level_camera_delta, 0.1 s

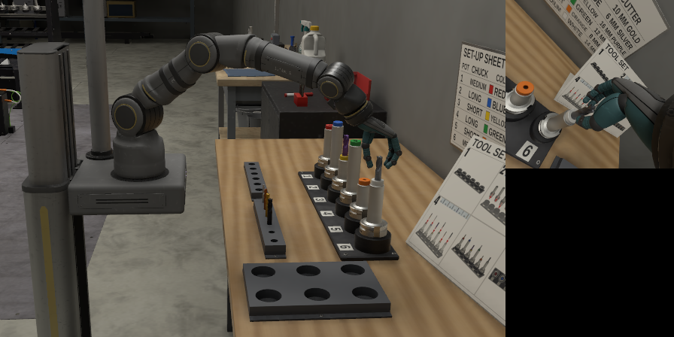R 291 399 1320, 3 100 0, 100 -3 5, 26, tips 13 20 105, 20 58 105, 6 59 106. Base. Camera 616, 1 30 95, 100 -2 0

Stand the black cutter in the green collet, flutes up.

R498472501500499500499t500500500i500500500m500500500
